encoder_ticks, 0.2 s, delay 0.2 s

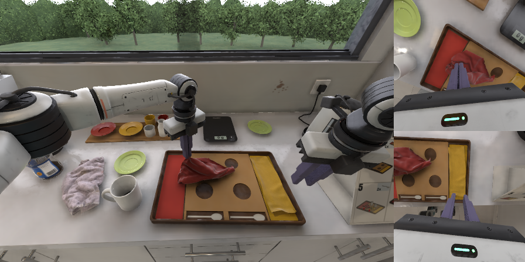R joints 74 72 -61 130 85 -99 66, 381 -302 171, 17 -3 -98, -18 -98 0, 25. L joints 93 4 -98 59 -83 84 -91, 550 11 106, 0 0 -100, 57 -82 0, 2. Torso joints 403. Base. Head -3 39. Camera 156 -4 533, 78 -4 -63, -5 -100 0
2885,2863,1354,3526,3017,918,2801,25,3107,2095,928,2724,1102,3008,1016,2,403,0,0,2048,2013,2491

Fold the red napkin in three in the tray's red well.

2885,2863,1354,3526,3017,919,2801,24,3122,2105,931,2776,1105,3016,1074,0,403,0,0,2048,2013,2492
